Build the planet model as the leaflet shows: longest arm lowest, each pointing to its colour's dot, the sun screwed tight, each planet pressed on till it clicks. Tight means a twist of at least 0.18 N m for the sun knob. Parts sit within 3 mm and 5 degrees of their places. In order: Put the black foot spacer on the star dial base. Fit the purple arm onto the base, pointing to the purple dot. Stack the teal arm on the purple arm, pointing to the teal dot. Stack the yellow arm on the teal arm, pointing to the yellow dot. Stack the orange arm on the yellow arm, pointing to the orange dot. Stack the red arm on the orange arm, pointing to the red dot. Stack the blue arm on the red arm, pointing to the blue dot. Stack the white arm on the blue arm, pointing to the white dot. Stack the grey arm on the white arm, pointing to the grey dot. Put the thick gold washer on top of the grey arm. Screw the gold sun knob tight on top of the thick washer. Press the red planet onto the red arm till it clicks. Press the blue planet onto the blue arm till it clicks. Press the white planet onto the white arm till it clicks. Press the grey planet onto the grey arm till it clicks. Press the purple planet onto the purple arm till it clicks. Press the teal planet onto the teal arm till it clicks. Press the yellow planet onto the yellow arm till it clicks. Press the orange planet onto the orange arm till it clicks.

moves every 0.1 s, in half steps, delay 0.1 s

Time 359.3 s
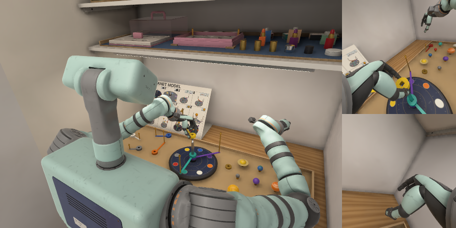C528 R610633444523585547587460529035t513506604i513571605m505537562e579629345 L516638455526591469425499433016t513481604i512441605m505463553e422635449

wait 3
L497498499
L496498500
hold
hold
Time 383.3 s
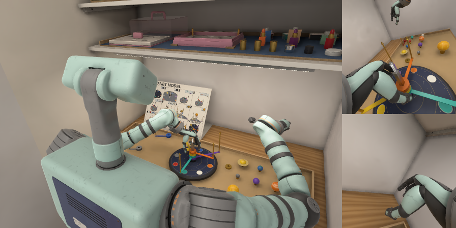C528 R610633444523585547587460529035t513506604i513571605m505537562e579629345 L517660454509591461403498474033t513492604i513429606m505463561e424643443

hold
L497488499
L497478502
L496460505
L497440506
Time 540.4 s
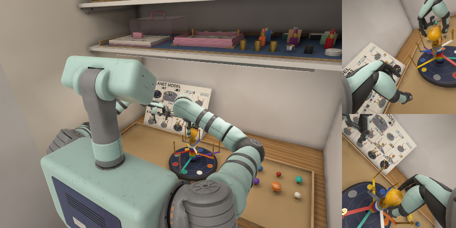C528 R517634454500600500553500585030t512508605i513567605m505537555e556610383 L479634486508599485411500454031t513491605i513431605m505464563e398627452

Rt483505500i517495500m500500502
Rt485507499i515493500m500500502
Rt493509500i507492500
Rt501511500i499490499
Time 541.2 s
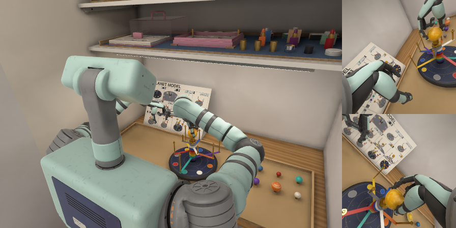C528 R517634454500600500553500585016t496518605i530557605m505537559e556610383 L479634486508599485411500454031t513491605i513431605m505464563e398627452

Rt510505500i492494498
Rt512505499i491494498
Rt512506499i490494498m500500501
Rt513507499i491493498
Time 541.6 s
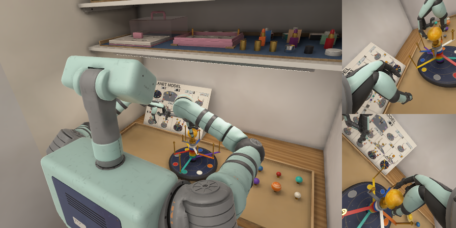C528 R517634454500600500553500585022t502514605i523561605m505537559e556610383 L479634486508599485411500454031t513491605i513431605m505464563e398627452

Rt512508499i491492498
Rt510509499
Rt505499500i495500500
Rt503497499i498503500
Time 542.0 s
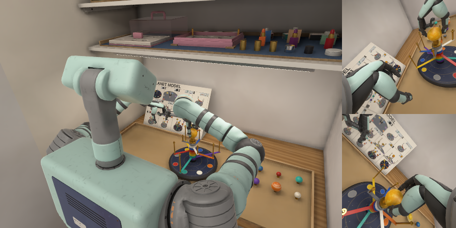C528 R517634454500600500553500585026t513511605i513563605m505537560e556610383 L479634486508599485411500454031t513491605i513431605m505464563e398627452

Rt502495499i499505500
Rt497496500i502503500
Rt489498500i510501500
Rt482503500i517496500
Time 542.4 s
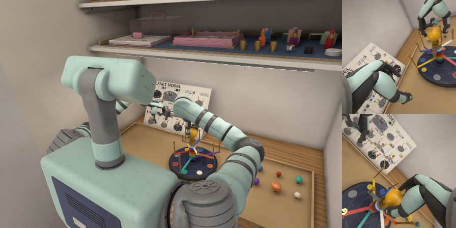C528 R517634454500600500553500585032t513507604i512568605m505537560e556610383 L479634486508599485411500454031t513491605i513431605m505464563e398627452

Rt481507499i518493500
Rt488509500i512492500
Rt497510501i503491500
Rt505512501i496489499
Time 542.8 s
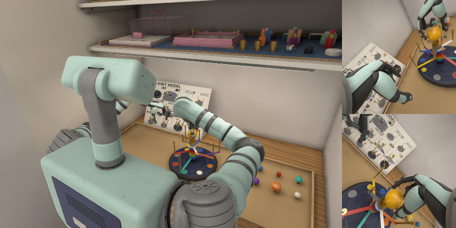C528 R517634454500600500553500585023t494513604i531561605m505537560e556610383 L479634486508599485411500454031t513491605i513431605m505464563e398627452

Rt507512500i494489498
Rt508507500i494492498
Rt509506500i494493498
Rt510505500i492494498
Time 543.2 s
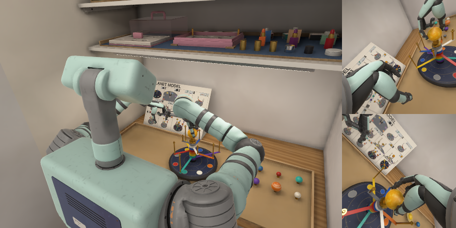C528 R517634454500600500553500585017t496517604i530557605m505537560e556610383 L479634486508599485411500454031t513491605i513431605m505464563e398627452

Rt511505500i491494498
Rt512506499i490494498
Rt512507499i490493498
Rt512508499i491492498
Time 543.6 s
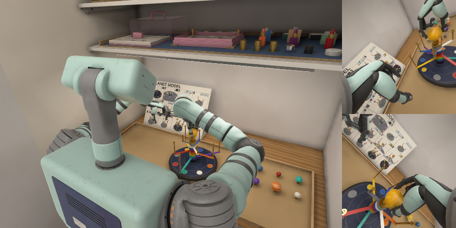C528 R517634454500600500553500585024t504513605i521562606m505537560e556610383 L479634486508599485411500454031t513491605i513431605m505464563e398627452

Rt511509499i493491498
hold
Rt503498500i497502500
Rt502495499i499504500
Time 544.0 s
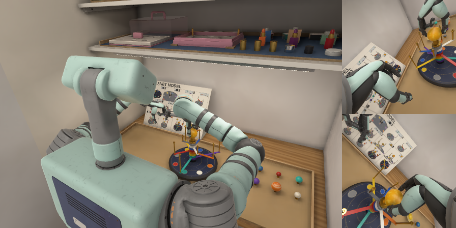C528 R517634454500600500553500585026t514512605i512563605m505537560e556610383 L479634486508599485411500454031t513491605i513431605m505464563e398627452

Rt499495500i500504500
Rt493497500i507502500
Rt485501500i515499500
Rt481506500i519494500
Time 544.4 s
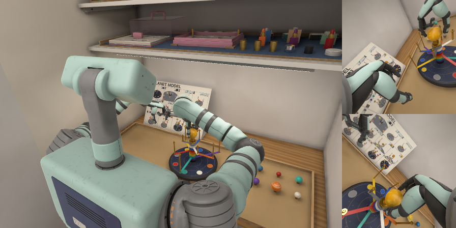C528 R517634454500600500553500585033t511507605i515567605m505537560e556610383 L479634486508599485411500454031t513491605i513431605m505464563e398627452

Rt485508499i515492500
Rt493510500i506491500
Rt502511501i498490499
Rt506512500i493489498
